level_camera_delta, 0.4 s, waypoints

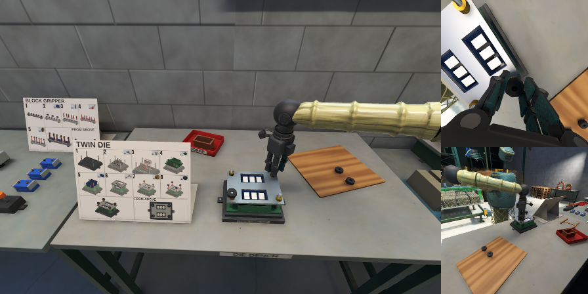R 210 516 534, 0 100 0, 78 0 62, 30. Base. Camera 659, 0 62 79, 100 0 0

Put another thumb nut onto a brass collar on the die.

R500504500500503500489 B500500500
